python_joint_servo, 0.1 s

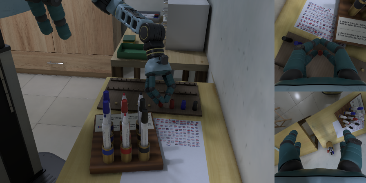R joints 92 36 -66 78 86 -115 -49, 536 -220 1138, 0 0 -100, 0 100 0, 112, tips 19 -66 131, 19 66 131, -19 66 131, -19 -66 131. L joints 13 51 -32 97 64 -48 68, 511 245 799, 43 -40 -81, -67 -74 0, 0, tips 19 6 132, 19 -8 132, -19 -15 131, -19 15 131. Torso joints 722. Base. Camera 822 -383 1241, -47 72 -51, 84 55 0
right.servo_j([1.611, 0.637, -1.149, 1.353, 1.501, -2.013, -0.864])
right.gripper.move(0.112)
right.move_thumb(0.019, -0.066, 0.131)
right.move_index(0.019, 0.066, 0.131)
right.move_middle(-0.019, 0.066, 0.131)
right.move_ring(-0.019, -0.066, 0.131)
left.servo_j([0.221, 0.898, -0.555, 1.701, 1.108, -0.839, 1.179])
left.gripper.move(0.000)
left.move_thumb(0.019, 0.006, 0.132)
left.move_index(0.019, -0.008, 0.132)
left.move_middle(-0.019, -0.015, 0.131)
left.move_ring(-0.019, 0.015, 0.131)
torso.move(0.722)
base.move(0.000, 0.000, 0.000)

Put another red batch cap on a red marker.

left.servo_j([0.237, 0.938, -0.525, 1.784, 1.109, -0.901, 1.253])
left.move_thumb(0.019, -0.002, 0.128)
left.move_index(0.019, 0.002, 0.126)
left.move_middle(-0.019, -0.004, 0.127)
left.move_ring(-0.019, 0.003, 0.126)
